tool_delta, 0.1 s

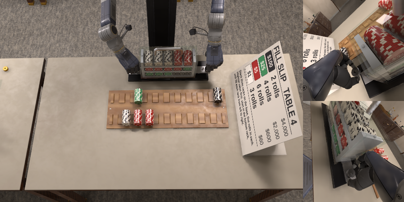R -131 1268 786, 0 100 0, 75 0 -66, 20, tips 15 22 125, 15 72 125, 7 43 74, -10 40 66, -22 39 59. L 237 1243 769, 0 100 0, 1 0 100, 13, tips 15 -27 124, 15 -66 125, 6 -45 63, -11 -43 56, -22 -41 51. Base. Camera 1303, -3 90 43, 100 3 0

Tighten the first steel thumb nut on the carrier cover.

R500500500500500480499t500500500i500500500m500499500r500500499l500500500 L500500500500500500487t501487496i502513496m500500500r500500500l501501500 B500500500
